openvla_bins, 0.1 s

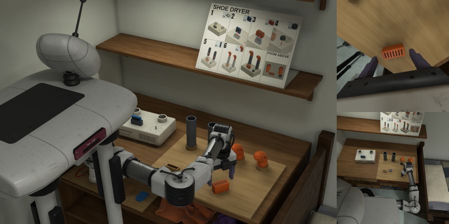R 208 268 1852, 3 86 51, 92 -22 32, 87. Base. Camera 2064, -3 -86 -51

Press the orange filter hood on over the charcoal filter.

128 135 132 128 128 128 201 128 128 128
